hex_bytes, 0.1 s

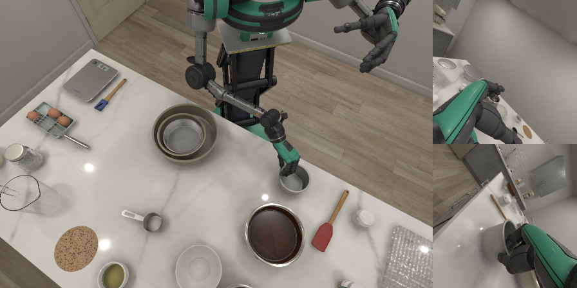R 284 879 312, -7 89 -44, 80 -21 -57, 0, tips 17 41 123, 21 53 125, 7 52 124, -12 55 121, -27 50 109. L 338 411 466, -92 22 -33, -33 5 94, 96, tips 15 12 123, 21 -106 124, 4 -106 125, -13 -107 122, -28 -104 102. Camera 940, 2 90 43, 100 -2 0

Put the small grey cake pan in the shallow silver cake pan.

7C981E781800800800FFF800800800800800800800800800800800800800800800800800800800800800000800800800800800800800800800800800800800800800
